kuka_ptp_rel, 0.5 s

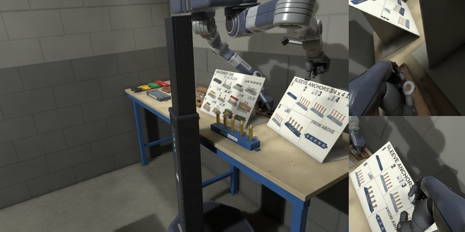R joints 88 95 -105 125 79 -39 11, 384 -249 315, 0 0 -100, 87 50 0, 22, tips 17 21 107, 17 73 108, 6 44 74, -10 40 66, -22 40 60. L joints 46 58 -123 54 132 -39 -97, 446 185 7, -3 -1 -100, -18 98 0, 23, tips 17 -20 107, 17 -73 108, 6 -44 74, -10 -40 66, -21 -39 59. Torso joints 807. Base. Camera -400 -1125 595, 19 91 -35, 97 -24 -8

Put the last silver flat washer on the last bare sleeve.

R: GRIP(22.1)
L: PTP_REL {A1 -0.96, A2 -1.19, A3 0.79, A4 -1.79, A5 -0.09, A6 -0.23, A7 -0.68}
L: GRIP(23.4)
